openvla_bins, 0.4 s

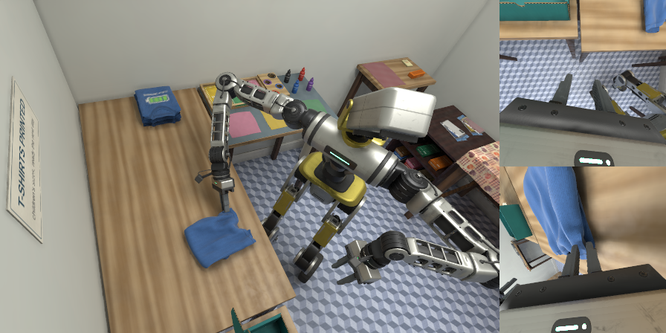R -94 160 1122, 11 97 21, -45 -14 88, 14. L 273 328 889, -49 59 64, -16 -79 60, 39. Base. Camera 1028, 15 -61 -78

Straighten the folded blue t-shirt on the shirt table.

125 111 124 128 128 128 49 110 120 130 122 140 149 98 128 128 128
